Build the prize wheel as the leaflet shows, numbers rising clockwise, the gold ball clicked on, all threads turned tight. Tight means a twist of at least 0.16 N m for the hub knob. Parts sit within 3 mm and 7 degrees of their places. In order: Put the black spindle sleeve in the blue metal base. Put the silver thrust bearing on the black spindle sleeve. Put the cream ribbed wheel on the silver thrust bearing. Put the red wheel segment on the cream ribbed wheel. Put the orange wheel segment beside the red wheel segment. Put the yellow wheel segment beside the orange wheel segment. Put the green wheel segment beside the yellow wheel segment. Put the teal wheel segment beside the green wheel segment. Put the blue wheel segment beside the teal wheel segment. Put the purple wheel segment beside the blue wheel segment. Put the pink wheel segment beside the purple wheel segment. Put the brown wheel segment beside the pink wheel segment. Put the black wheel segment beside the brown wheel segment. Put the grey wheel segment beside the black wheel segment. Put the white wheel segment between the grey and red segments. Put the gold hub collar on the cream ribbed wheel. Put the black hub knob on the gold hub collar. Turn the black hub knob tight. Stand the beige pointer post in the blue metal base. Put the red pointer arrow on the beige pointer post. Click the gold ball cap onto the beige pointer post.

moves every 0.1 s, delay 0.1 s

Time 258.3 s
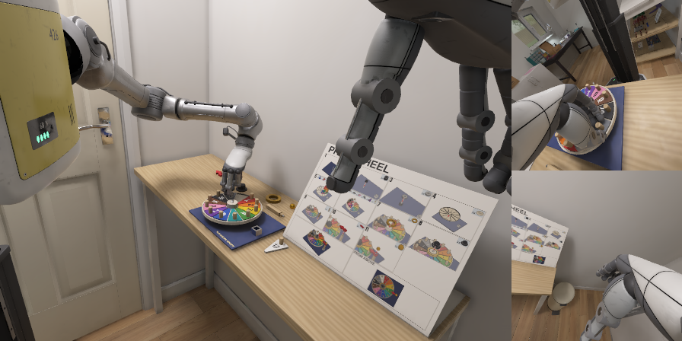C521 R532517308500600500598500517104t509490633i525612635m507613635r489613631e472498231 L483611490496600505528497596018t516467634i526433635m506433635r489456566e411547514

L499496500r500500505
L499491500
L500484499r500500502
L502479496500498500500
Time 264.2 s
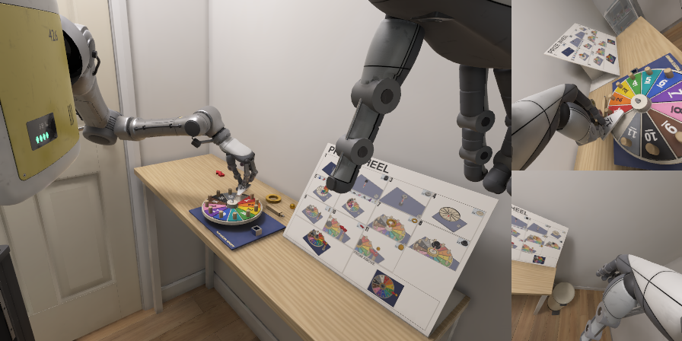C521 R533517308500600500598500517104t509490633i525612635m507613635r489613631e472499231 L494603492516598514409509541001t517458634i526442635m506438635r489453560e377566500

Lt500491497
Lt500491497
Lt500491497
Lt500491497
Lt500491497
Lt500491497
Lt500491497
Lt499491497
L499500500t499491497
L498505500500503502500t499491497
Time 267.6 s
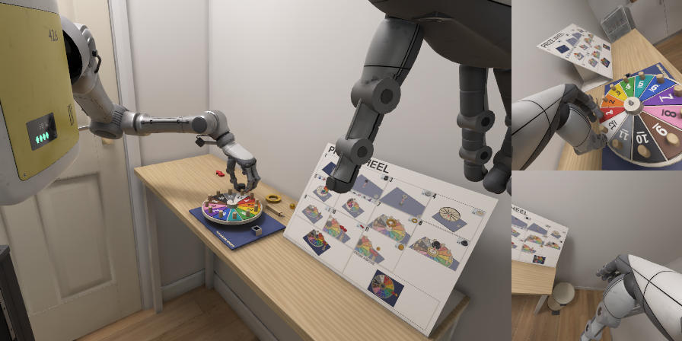C521 R532517308500600500598500517104t509490633i525612635m507613635r489613631e472499231 L494606490507600501411506545038t514476634i526423635m507420635r489456571e384561506

L543507527499512503500t498511500i500489500m500489500e558492514
L546511529499514503500i500492500m500493500
L541509526500512502500m500498500
L533507520500509501500
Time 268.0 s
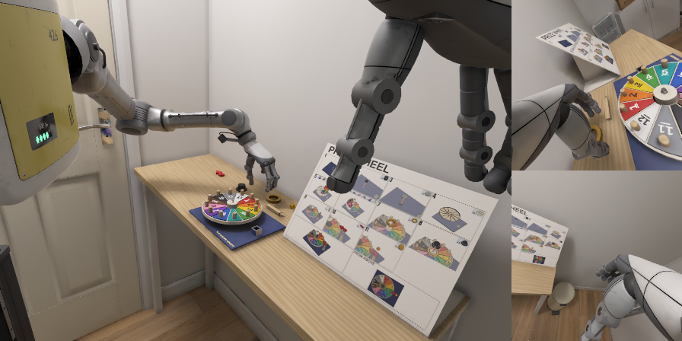C521 R533517308500600500598500517104t509490633i525612635m507613635r489613631e472499231 L510609499504600498419504558061t512487634i526411636m507409635r489457571e403558509

L520504512500505501500
L511502507
L504500503501501500500
hold
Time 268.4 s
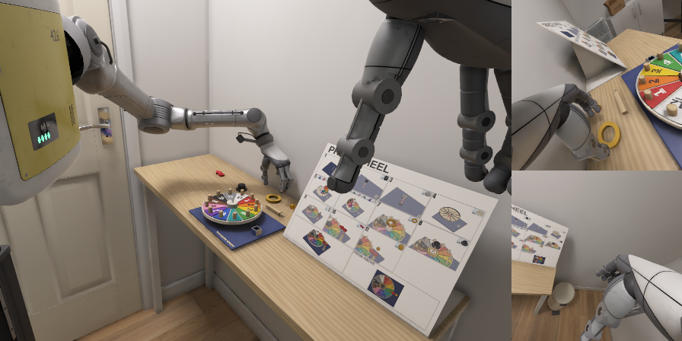C521 R533517308500600500598500517104t509490633i525612635m507613635r489613631e472498231 L521612505502600497424503565063t512489634i526409636m507409635r489457571e417556508

hold
hold
hold
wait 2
L499507500
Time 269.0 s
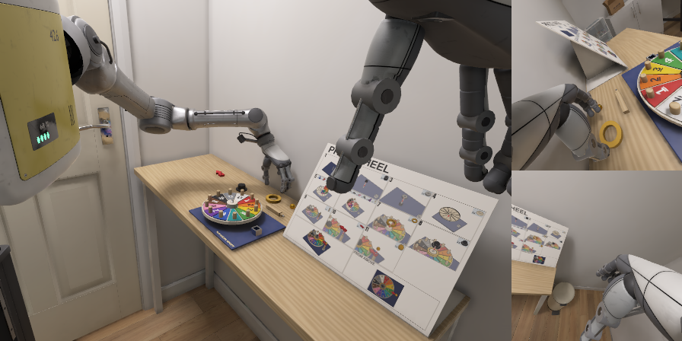C521 R532517308500600500598500517104t509490633i525612635m507613635r489613631e472499231 L522612505502600498425503566063t512489634i526409636m507410635r489457571e418556508

L499516500500499500500
L499521499
L499521499t500497500i500501500m500502500
L499517499t501494500i500505500m500505500
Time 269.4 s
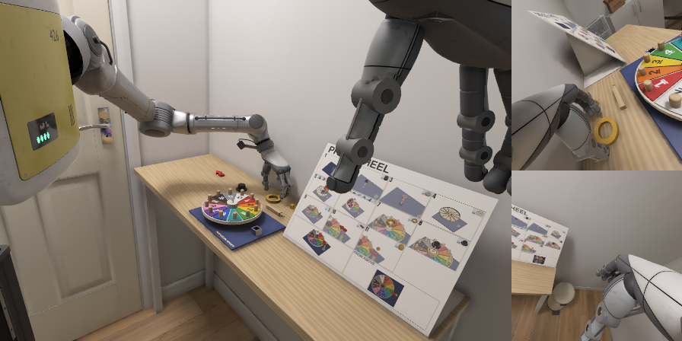C521 R533517308500600500598500517104t509490633i525612635m507613635r489613631e472499231 L522620505502600498424503565062t512488634i526409636m507410635r489457571e419559506

L499511500
L499504499t501496500i500505500m500505500
Lt501496500i500505500m500505500
Li500505500m500505500
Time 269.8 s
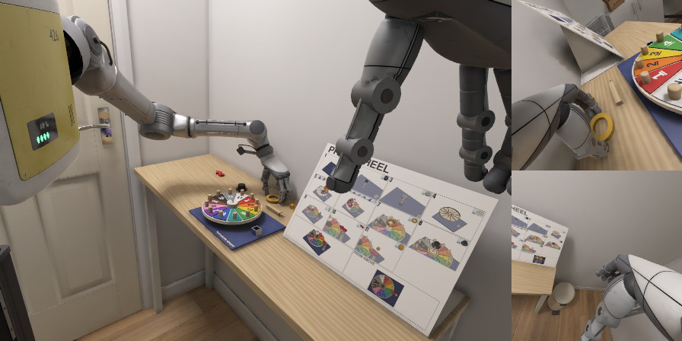C521 R532517308500600500598500517104t509490633i525612635m507613635r489613631e472499231 L521622505502600498424502565053t513484634i526415636m507415635r489457571e420560505

L499500500t500499500i500501500m500501500
Lt500495499i499502499m500501499r500500499
Lt501490499i499504499m500503499r500500497
Lt501488499i499505500m500505499
Lt501488499i500505500r500500497
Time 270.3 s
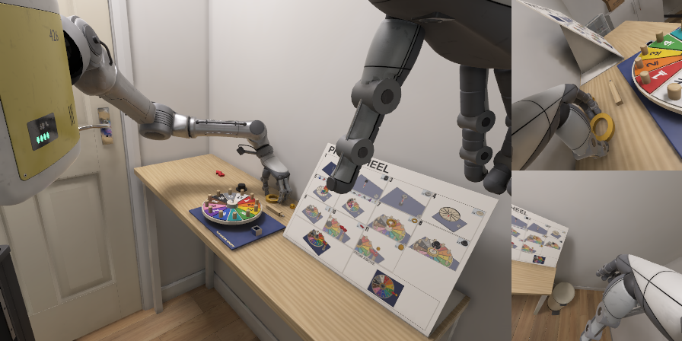C521 R532517308500600500598500517104t509490633i525612635m507613635r489613631e472499231 L521623505502600498424502565051t513483634i526416635m507417635r489457569e420560505

Lt501487498i500506499m500505499r500500497
L499496499t501487498i499507499m500506499r500500497
L499491499t501487498r500500497
L499482500500499499500t501488499r500499497
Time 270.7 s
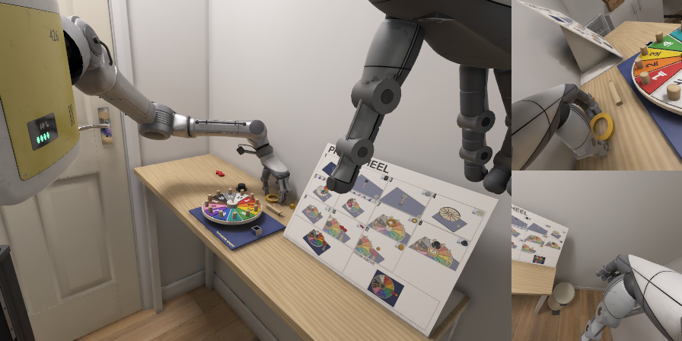C521 R533517308500600500598500517104t509490633i525612635m507613635r489613631e472499231 L521621505502600498424502565049t513482634i526416635m507417635r489456565e419560505

L498473498500497499500t500488499r500499497
L493460493500493500500t500488499r500499497
L486452486500490500500t500487498r500499498
L476458475500486500500t500487498
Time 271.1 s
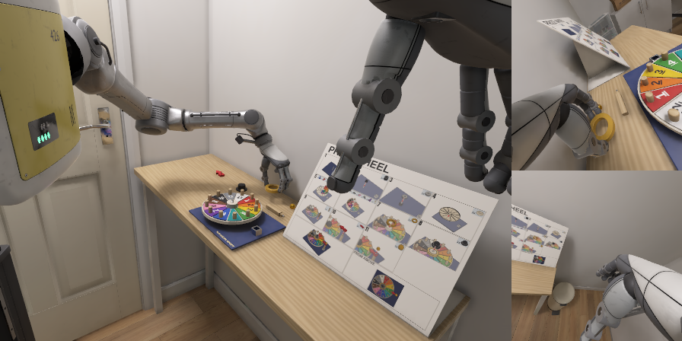C521 R533517308500600500598500517104t509490633i525612635m507613635r489613631e472499231 L520609504502600499420502559050t513483634i526417635m507418635r489455562e415557508

L467470465499484500500t500487498r500498499
L461484457499483500500t500488498e455513490
L458494455499482500500t500488498e457522481
L457501453499483501500t500488498e459527475
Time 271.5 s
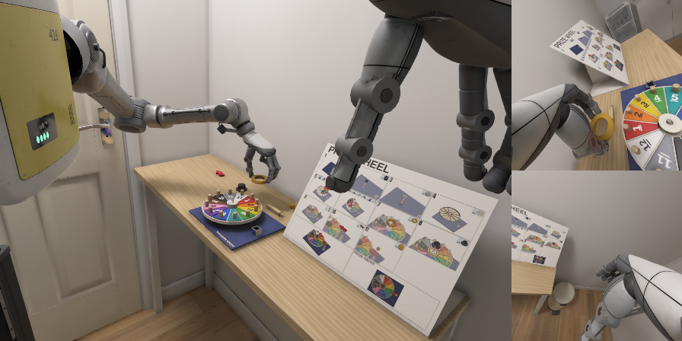C521 R532517308500600500598500517104t509490633i525612635m507613635r489613631e472498231 L505598490503600499408503540049t513483634i526417635m507418635r489453560e398557509

L459503455499485501500t500487499e464527472
L466506462500489501500t500487499
L474509471500492500500t500487499
L485511484t500487498i500506499
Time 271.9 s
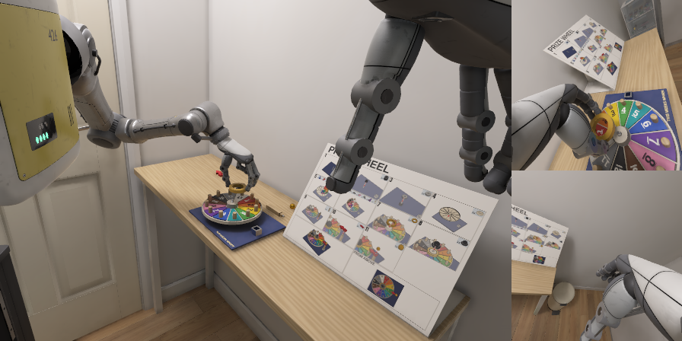C521 R532517308500600500598500517104t509490633i525612635m507613635r489613631e472499231 L488600472503600500402503520049t513483634i526417635m507418635r489453560e379570497

L493512494t500487498
L498509499499500501500t500487498
L499505500t500488498
Lt500488498
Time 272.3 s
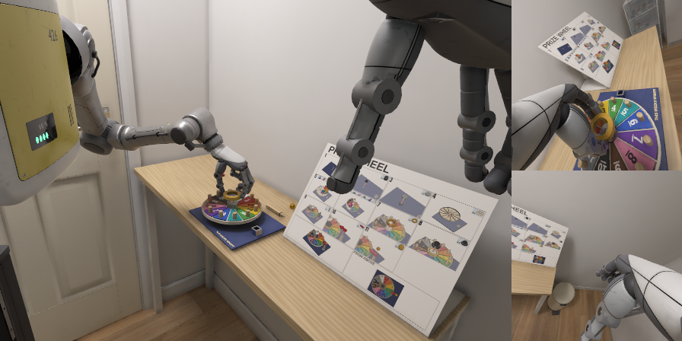C521 R533517308500600500598500517104t509490633i525612635m507613635r489613631e473499231 L487604471502600499402503518049t513482634i526416635m507417635r489453560e377571495

Lt500488498
Lt500488498
Lt500488499
Lt500488499
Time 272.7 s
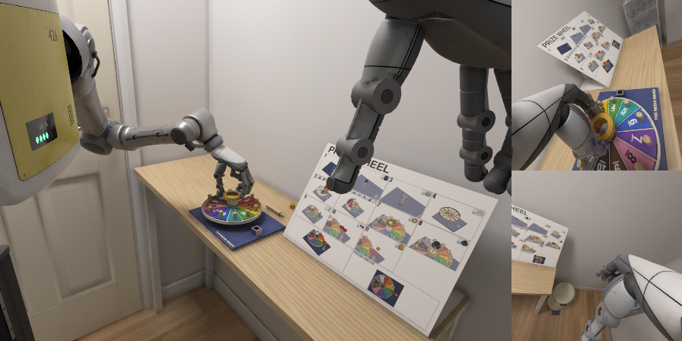C521 R532517308500600500598500517104t509490633i525612635m507613635r489613631e472499231 L487604471502600499402502519049t513483634i526417635m507418635r489453560e377571494

Lt500488499
Lt500487498
Lt500487498
L499500500501500500500t500485497i499507499m499507498
L499503500501500501500t501480496i499510499m499510498
L499506501502500501500t501479496i499511499
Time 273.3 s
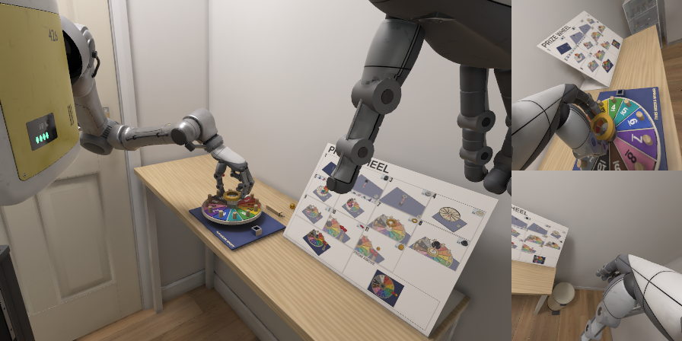C521 R532517308500600500598500517104t509490633i525612635m507613635r489613631e472499231 L487605471502600500402502519049t513482634i526417635m507418635r489453560e377572494

L499508501t501479496
L499507500t501479496m500510497
L499506500t501479496
L499505500t500479496
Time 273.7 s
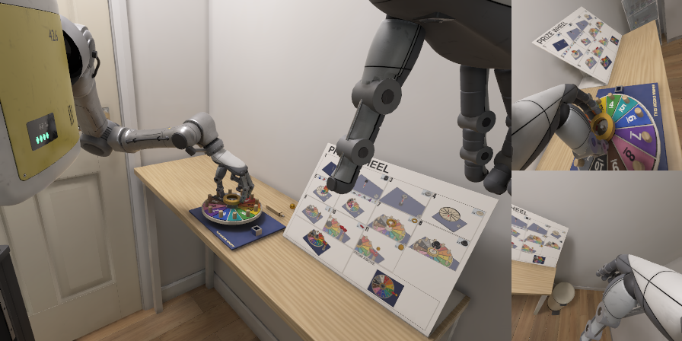C521 R533517308500600500598500517104t509490633i525612635m507613635r489613631e472499231 L487607471501600501402501519048t513482634i526417636m507418635r489453560e377572494

L500505500t500479496
L500504500t500479496
L499502500t500479496
Lt500479496
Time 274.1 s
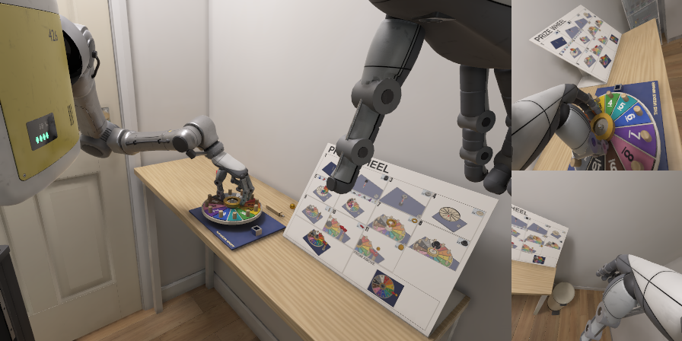C521 R533517308500600500598500517104t509490633i525612635m507613635r489613631e472499231 L487610471501600501402501519048t513482634i526417636m507418635r489453560e377573493

Lt500479496
Lt500479496
Lt500479496
L499499500500500501500t500479496
Lt500479496
Lt500479496
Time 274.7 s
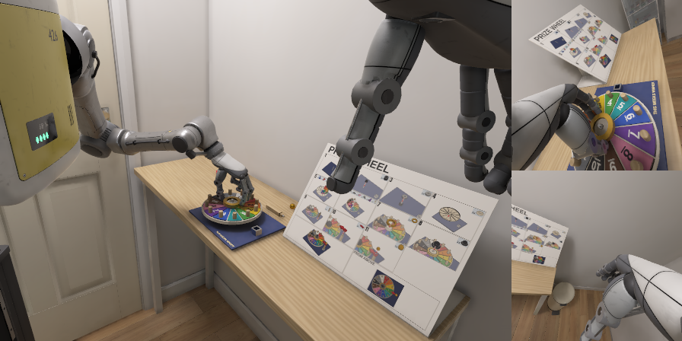C521 R532517308500600500598500517104t509490633i525612635m507613635r489613631e472499231 L487610471500600501402500519048t513482634i526417636m507418635r489453560e377573493

L499500500t500479496
L499502500t500479496
L499503500t500484498i499508499m500507499
L499502500t500495500i500503500m500503500
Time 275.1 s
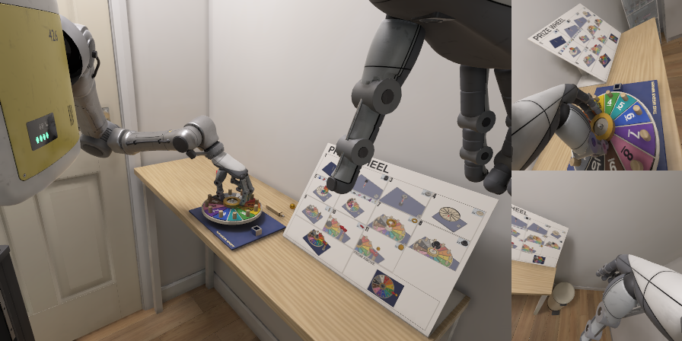C521 R533517308500600500598500517104t509490633i525612635m507613635r489613631e472499231 L487610471500600501402500519048t513482634i526417636m507418635r489453560e377573493

Lt500501500i500499500m500499500
hold
Li500499500
L499497500t500500499i500499500m500499500
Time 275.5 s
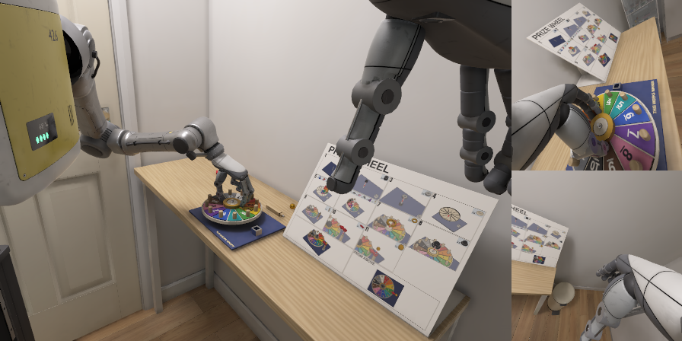C521 R533517308500600500598500517104t509490633i525612635m507613635r489613631e472499231 L487611471500600501402500519052t513484634i526415636m507417635r489453560e377573492

L499494500t500502500i500497500m500497500
L499490500t499506500i500494500m500493500r500501503
L499487500t499504500i499496500m500495500r500501506
L499486500r500501506
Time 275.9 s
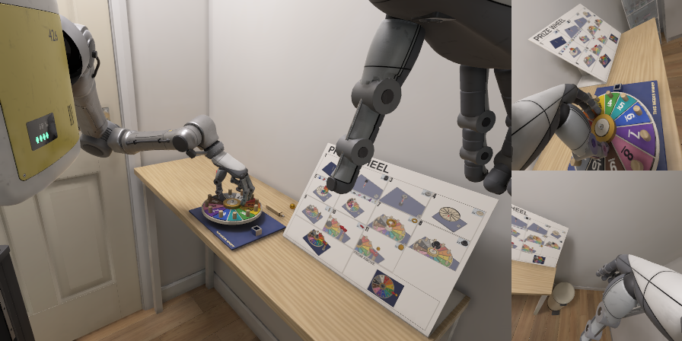C521 R533517308500600500598500517104t509490633i525612635m507613635r489613631e472499231 L487609471500600501402500519058t513486634i527412636m507413635r489453561e377573493

L499489500r500501506
L499493500t500499500r500502505
Lr500502504
hold
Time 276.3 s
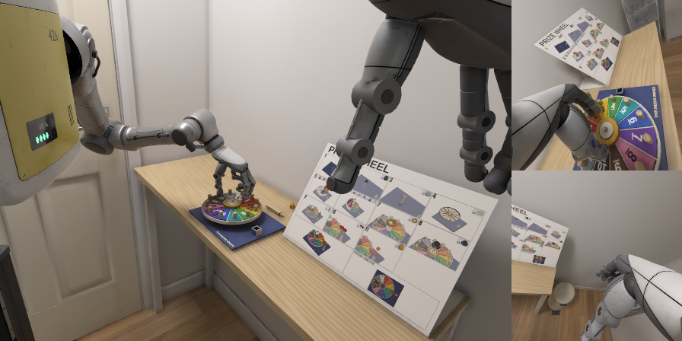C521 R533517308500600500598500517104t509490633i525612635m507613635r489613631e472499231 L487604471500600501402500519062t512488634i526410636m507410635r489456570e378571495

hold
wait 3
L499496500t501496500i500503500m500504500
L499491501t501493501i500507500m500507500
L499485505t501495501i500509500
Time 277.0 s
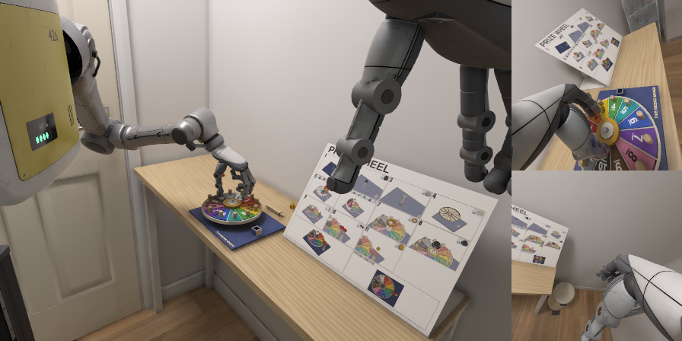C521 R533517308500600500598500517104t509490633i525612635m507613635r489613631e472499231 L487603471500600501402500519058t513486634i526412636m507412635r489457571e378571495

L499482511500501499500t501496500i500505500m500505500
L500490529500504499500t501496500i500505500m500505500
L501502549499507499500t501496500e494473521
L501511562499509499500i500503499m500501499e495470522
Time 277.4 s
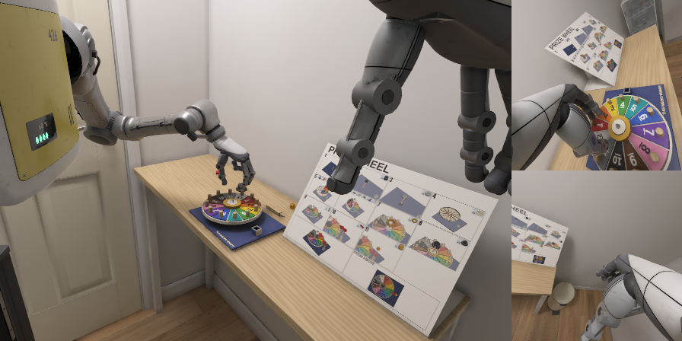C521 R532517308500600500598500517104t509490633i525612635m507613635r489613631e472499231 L488599479501600501403501522044t514480634i526420636m507420635r489457571e378566500

L501516565499511499500t501491499i500505499m500505499r500500498e500470522
L501517565499512499500t500499500i500499500m500501500r500500501e507472521
L501516563500511498500i500499501m500500501r500500501
L501514554500508498500i500498500
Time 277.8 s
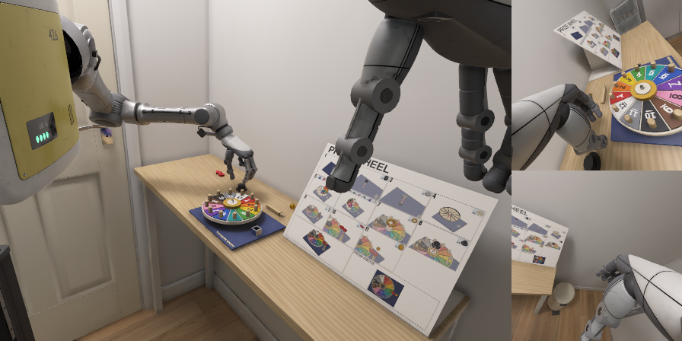C521 R533517308500600500598500517104t509490633i525612635m507613635r489613631e472499231 L490607509503600499408503539038t514476634i526422636m507423635r489457571e380551511

L501511543500506499500
L500507528
L499503515501502500500
L499501506
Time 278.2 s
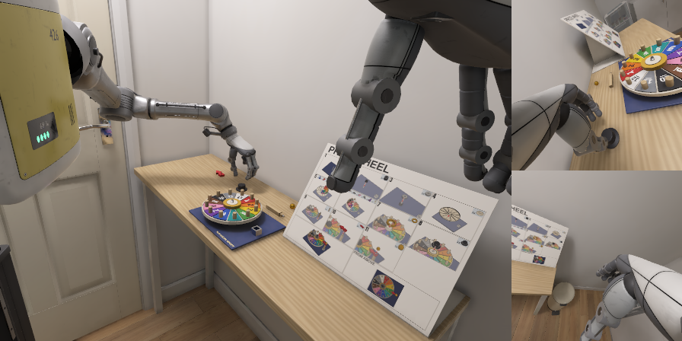C521 R533517308500600500598500517104t509490633i525612635m507613635r489613631e472499231 L491610523504600498411504545040t514477634i526422635m507422636r489457572e385549513

hold
hold
hold
hold
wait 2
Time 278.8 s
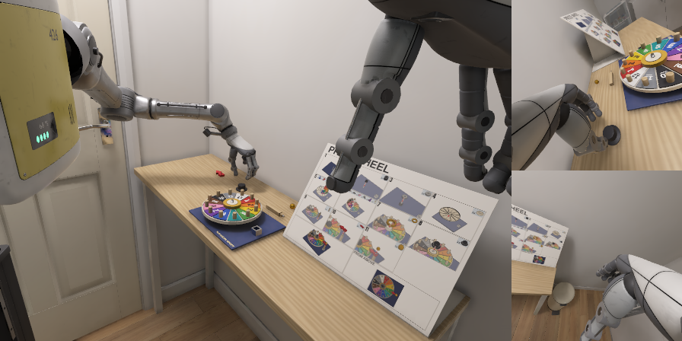C521 R532517308500600500598500517104t509490633i525612635m507613635r489613631e472499231 L491611523504600499411504545040t514477634i526422635m507422636r489457572e386549513

hold
hold
L499498499
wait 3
L499507499
L500516498
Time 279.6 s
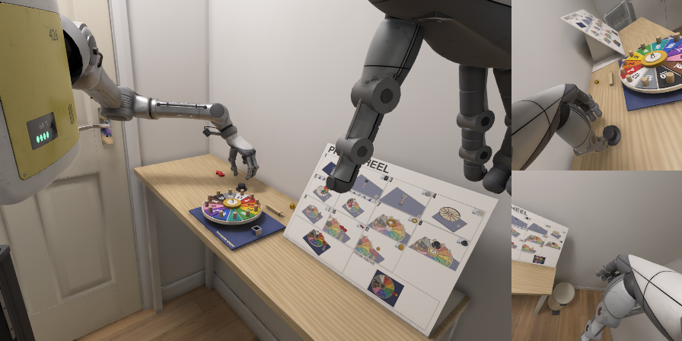C521 R532517308500600500598500517104t509490633i525612635m507613635r489613631e472499231 L491610523504600499411504545040t514477634i526422635m507422636r489457572e385549513

L500521498500501500500
L500521499t501497500i500501501m500502500
L499517499500500500500t501494500i500504501m500506500
L499510499t501494500i500505500
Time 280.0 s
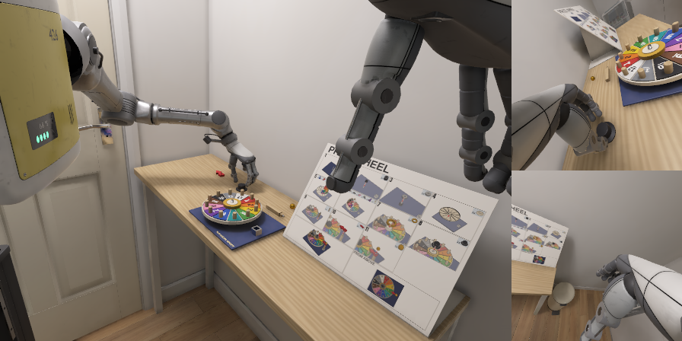C521 R533517308500600500598500517104t509490633i525612635m507613635r489613631e472499231 L492618523503600498411504546039t514477634i526422635m507422636r489457572e387553511

L499504499t501494500i500507500m500506500
Lt501495500i500507500m500506500
Lt500500499i500506500m500501500
Lt500500499i500507499
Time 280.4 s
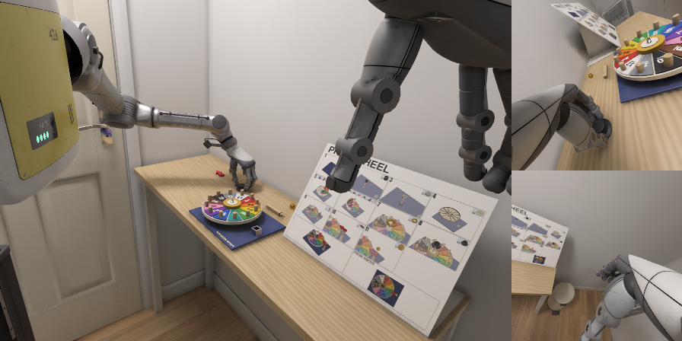C521 R532517308500600500598500517104t509490633i525612635m507613635r489613631e472498231 L492621523503600498411504545027t515471635i526429636m507428636r489457572e388554510

Lt500496499i500502499m500503499
Lt501490499i499503499m500505499r500500499
Lt501488498i499503499m500505498r500500497
Lt501489498m500506498
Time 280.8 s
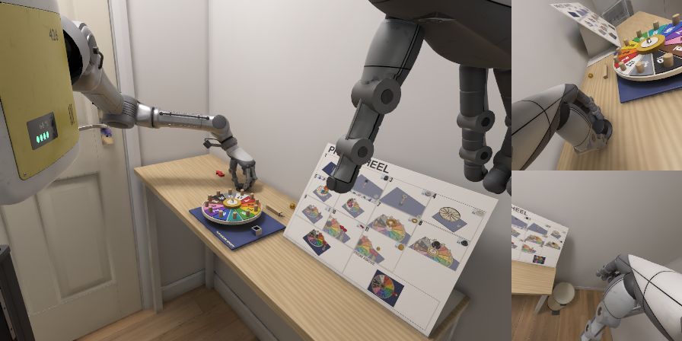C521 R533517308500600500598500517104t509490633i525612635m507613635r489613631e472499231 L492621523503600498411504545025t515472634i526432635m507429636r489457571e388554510

L499499500t501489498r500500497
L499496500t501489498i499505499r500500497
L499491500t501489498m500507498r500500497
L499481499500496500500t501489497i499506498r500500497
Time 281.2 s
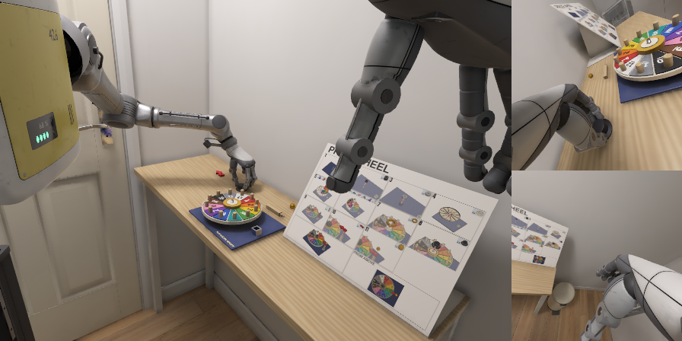C521 R533517308500600500598500517104t509490633i525612635m507613635r489613631e472499231 L491621523503600498411504545024t515470635i526431636m507430636r489457567e388554511

L499470497500491500500t501489497r500499497
L499456491500481500500t501489497r500499497
L498449483500472500500t501488497i499506498r500499497e476497496
L498454471500467500500t501487496m500506497e480515486
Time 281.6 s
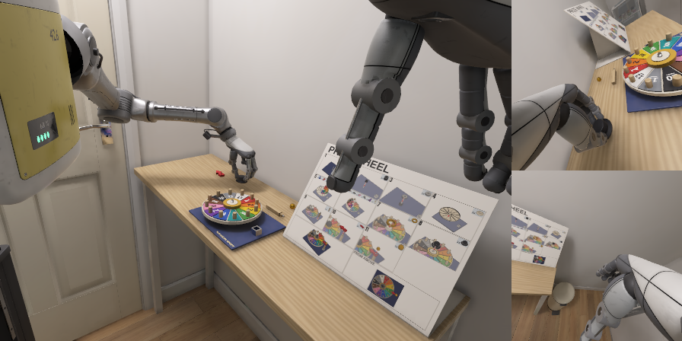C521 R533517308500600500598500517104t509490633i525612635m507613635r489613631e472498231 L491609522503600499405503532023t515470634i526431636m507430636r489456564e382550512

L497466462500464500500t501487497r500499498e490533476
L498480456500463500500t501488497e502546468
L499491453500463500500t501488497i499507498r500498499
L499498451500463500500t501488497
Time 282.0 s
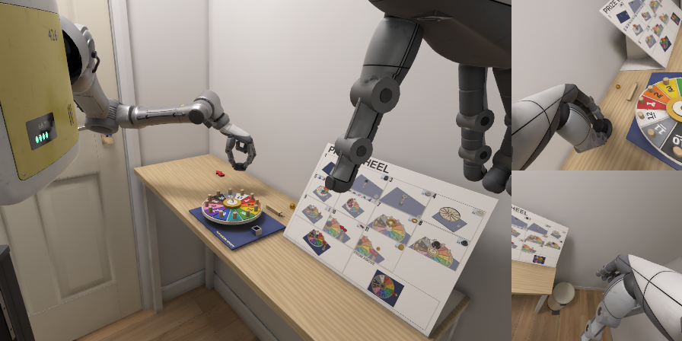C521 R532517308500600500598500517104t509490633i525612635m507613635r489613631e472499231 L490594508503600501401503483023t515470634i526431635m507430635r489455561e376561504

L498500449501463500500t501488497m499506498
L498501444501464500500t501488497
L498502442500465501500t501488497
L498506449500472501500t501488497
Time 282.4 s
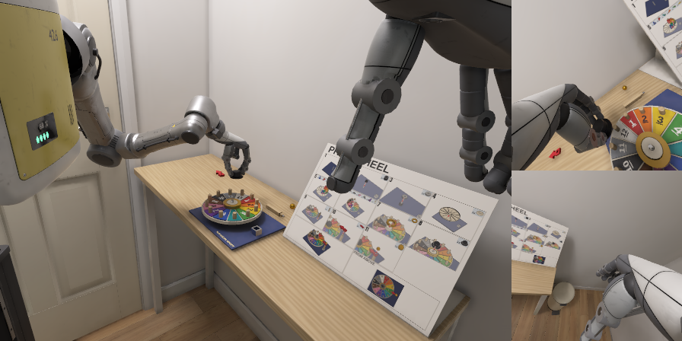C521 R533517308500600500598500517104t509490633i525612635m507613635r489613631e473499231 L488594487504600503424505436023t515470634i526432635m507430635r489453560e387581485

L498511460500481501500t501488497
L498513477500491501500t501488497
L499513491499497501500t501488497
L499509499t501488497
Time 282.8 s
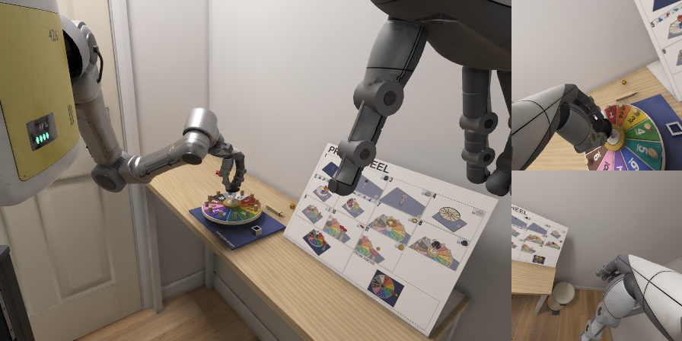C521 R533517308500600500598500517104t509490633i525612635m507613635r489613631e472499231 L487598471503600504446505416023t515470634i526432635m506430635r489453560e397591469

L499506500t501488497
Lt501488497
Lt501488497
Lt501488497
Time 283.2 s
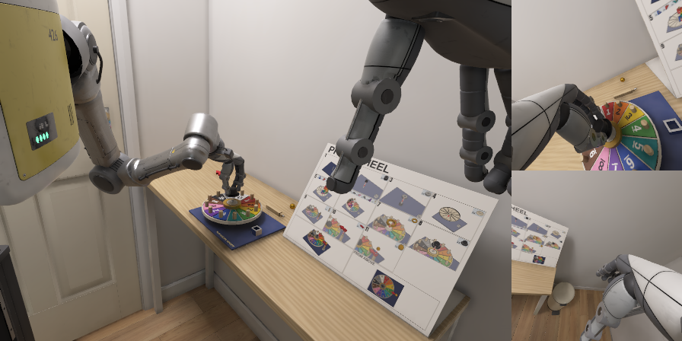C521 R533517308500600500598500517104t509490633i525612635m507613635r489613631e472499231 L487600470502600503447504416023t515470634i526432635m506430635r489453560e396592468

Lt501488497
Lt501488497
Lt501488497
Lt501488497
Lt500488497
Lt500488497
Lt500488497
L499500501t500488497
L498500502t500488497
Lt500488497
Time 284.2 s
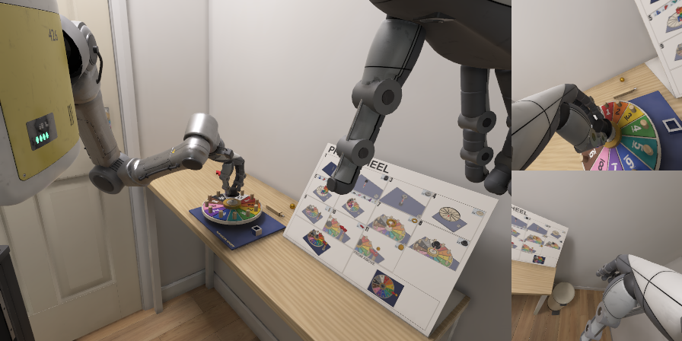C521 R533517308500600500598500517104t509490633i525612635m507613635r489613631e472499231 L487600470502600503446504416023t515470634i526432635m506430635r489453560e396592468

Lt500488497
Lt500488497
Lt500488497
L500502500502500502500t501483496i498509498m500508497
L501507498506500505500t501482495
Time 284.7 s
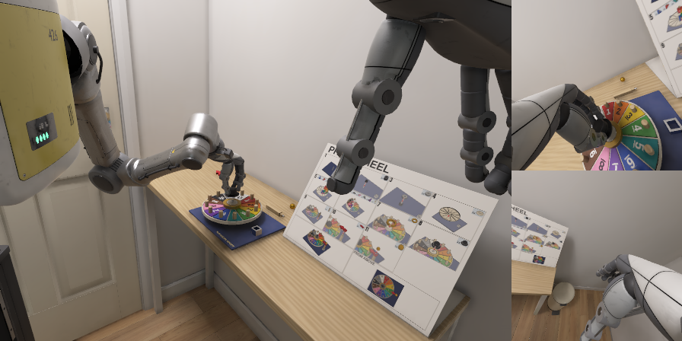C521 R533517308500600500598500517104t509490633i525612635m507613635r489613631e472499231 L486601471502600503446504416023t515470634i526432635m506430635r489453560e396592468

L501510498506500506500t501482495m500509497e510499503
L500510499t501482495i499510497e505499503
L499508501501500501500t501482495e500499501
L498505501t500482495
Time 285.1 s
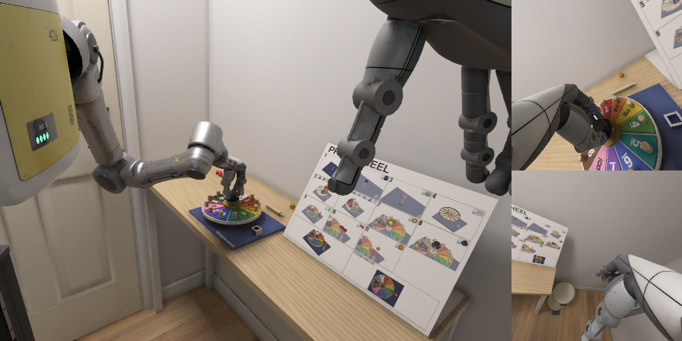C521 R533517308500600500598500517104t509490633i525612635m507613635r489613631e472499231 L487605470496599510446507416022t515469634i526432636m507430636r489453560e398591469

L498503500500512500500t500483495m500509496
L498502500500534500500t500483495
L497502500499551500500t500483495e451461557
L496502501499558500500t500483495
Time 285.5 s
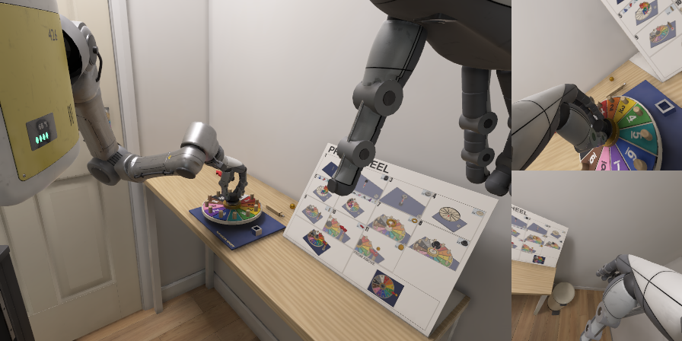C521 R532517308500600500598500517104t509490633i525612635m507613635r489613631e472499231 L487605470500599512417507444022t515469634i526432636m507430635r489453560e387583482

L496502501499559500500t500483495
L496502500499559500500t500483495
L497502500498559500500t500483495
L497503499498559501500t500483495
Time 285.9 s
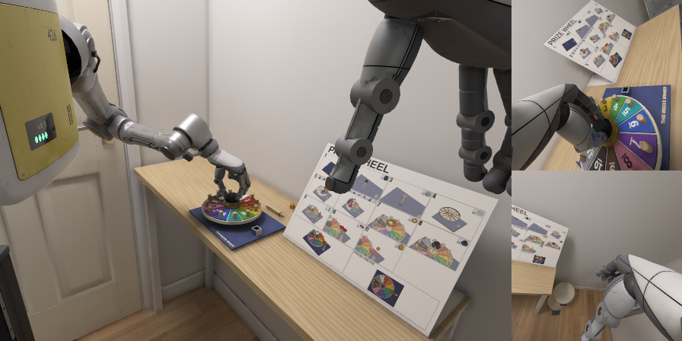C521 R532517308500600500598500517104t509490633i525612635m507613635r489613631e472499231 L487605470508599508404506526022t515470634i526433635m507431635r489453560e379552510

L497502500498553501500t500482495i498508498
L496502501498542500500t501481495i498507498m500508498
L497502503499535500500t501481495m500507498
L497502503500534501500t501481495
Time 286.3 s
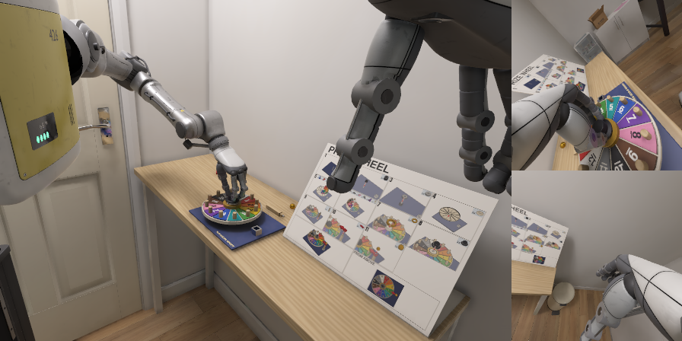C521 R533517308500600500598500517104t509490633i525612635m507613635r489613631e473499231 L486605470511599501435506575022t515470634i526433636m506431635r489453560e392523524

L498503503500536501500t500482495
L498502502499540501500t500482495m500509497
L498502502499545501500t500483495i499509497
L499502502499551501500t500483495
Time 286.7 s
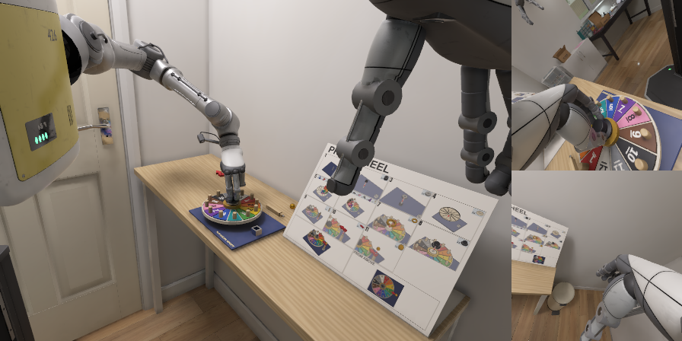C521 R533517308500600500598500517104t509490633i525612635m507613635r489613631e472499231 L486605471510599496482506598022t515469634i526432636m506430635r489453560e407514525

L499502501500556501500t500483495
L500502501501558501500t500483495
L500502501501550501500t500483495i498509497
L499502500501529501500t500483495
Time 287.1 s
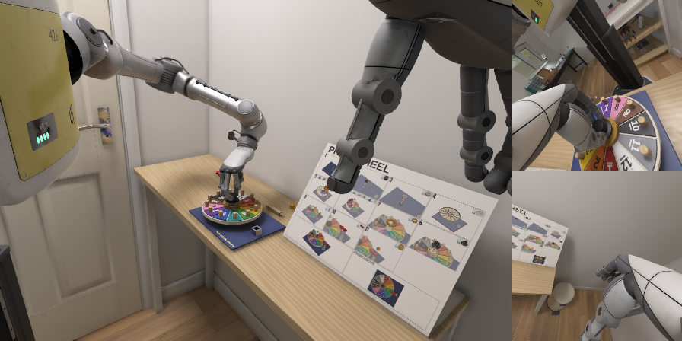C521 R533517308500600500598500517104t509490633i525612635m507613635r489613631e472499231 L487605471503599489562506578022t515469634i526432635m507430635r489453560e427526519

Lt500483495
Lt500483495
Lt500482495m500508498
Lt500482495
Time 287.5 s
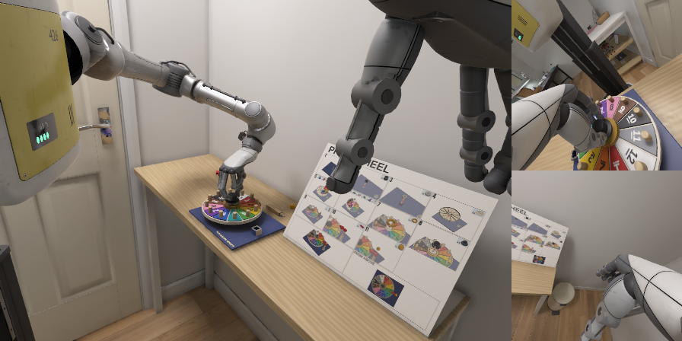C521 R532517308500600500598500517104t509490633i525612635m507613635r489613631e472498231 L486605471502599490569506572022t515470634i526433635m507430635r489453560e429527518

Lt500482495
Lt500482495
Lt500482495
Lt500482495
Lt500482495
Lt500489498i499505499m500505499
Lt500498500i500501500m500501500
L498502500500492500500t500501500i500499500m500499500e496496502
L498502499501471500500
L498501498501451501500t500501500i500499500m500499500
